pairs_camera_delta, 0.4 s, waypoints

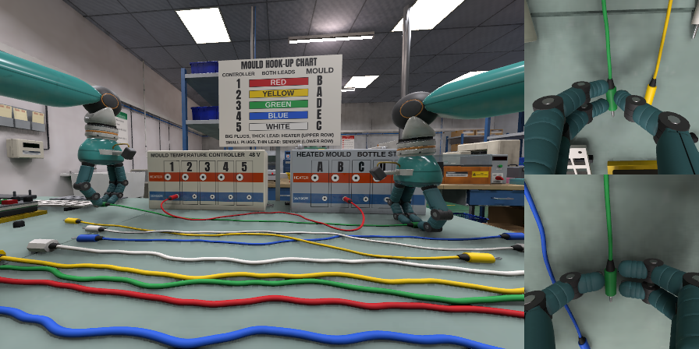R 316 109 355, 7 100 4, 10 -5 99, 13, tips 0 -15 130, 12 14 130, -12 14 131. L -392 62 430, -5 100 6, -17 5 -98, 4, tips 0 11 145, 12 -11 146, -12 -10 147. Base. Camera 126, 0 -100 -5

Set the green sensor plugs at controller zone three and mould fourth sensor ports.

R: position x=+0 y=+1 z=+0 rotation rx=-0.1 ry=+0.0 rz=-0.1 grip=-4 thumb thumb_x=+0 thumb_y=+0 thumb_z=+0 index index_x=+0 index_y=-2 index_z=+0 middle middle_x=+0 middle_y=-6 middle_z=+0 | L: position x=+0 y=+0 z=+0 grip=-4 thumb thumb_x=+0 thumb_y=-7 thumb_z=-3 index index_x=+0 index_y=+7 index_z=-2 middle middle_x=+0 middle_y=+5 middle_z=-2 | base forward=+0 left=+0 turn_left=+0.0
